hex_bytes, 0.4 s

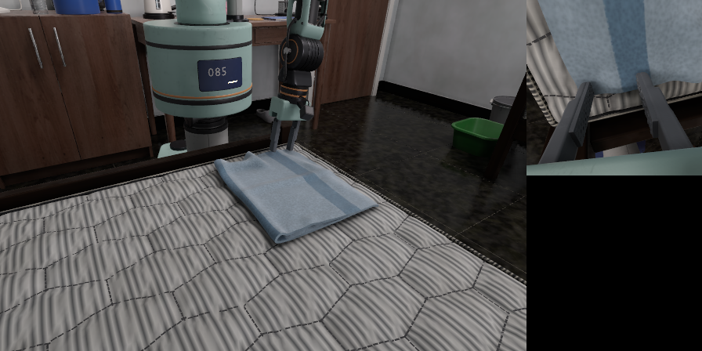R 52 346 732, -16 98 -11, -80 -19 -56, 44. Camera 914, 1 50 87, 100 -2 0

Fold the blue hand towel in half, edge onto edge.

8176DA83088280A7FEA15
